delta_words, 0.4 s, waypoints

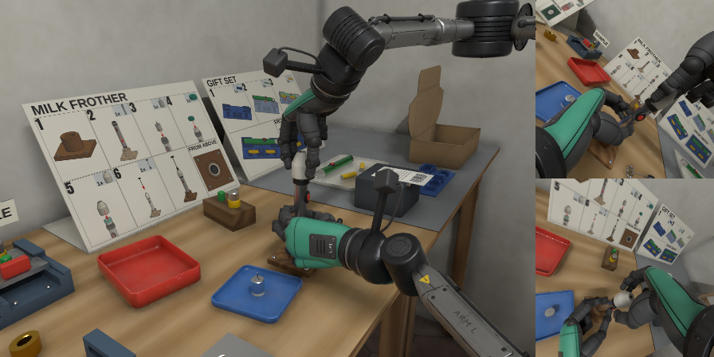R 49 207 632, -1 100 -1, -42 1 91, 40, tips 15 19 124, 23 74 125, 6 74 125, -10 40 66, -22 39 59. L 49 294 627, -6 17 98, 100 0 6, 16, tips 16 -32 124, 26 -62 125, 7 -62 125, -10 -42 56, -22 -41 51. Base. Camera 383, -1 34 94, 100 2 0

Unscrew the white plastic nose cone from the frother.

R right 2 near 1 cw 11 tipright 1 open 1t500500500m500500500r500500500l500500500 L right 0 tipaway 0 close 15t505465483i496516494m498518491r500501500l501500500
